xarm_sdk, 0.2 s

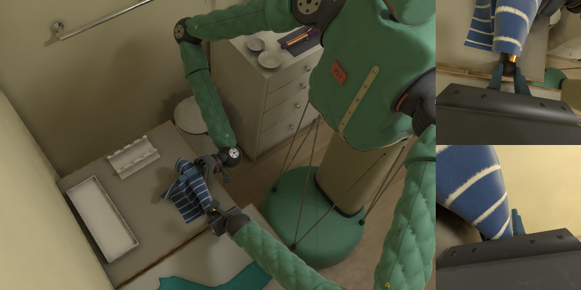R 637 -177 894, 99 1 14, -14 -1 99, 16. L 591 -25 817, 1 -60 -80, -100 0 -1, 24. Base. Camera 908 455 2224, -29 -44 -85, -84 55 0
right.set_servo_cartesian([637.1, -177.4, 894.1, 82.1, -0.3, 90.6])
right.set_gripper_position(121)
left.set_servo_cartesian([590.6, -24.9, 817.4, -179.6, -37.0, -90.0])
left.set_gripper_position(182)
base.move(0.0, 0.0, 0.0)

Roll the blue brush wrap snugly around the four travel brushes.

right.set_servo_cartesian([637.2, -177.4, 894.2, 82.1, -0.3, 90.6])
right.set_gripper_position(98)
left.set_servo_cartesian([589.9, -22.7, 822.3, -179.8, -35.9, -89.9])
left.set_gripper_position(163)
base.move(0.0, 0.1, 0.0)
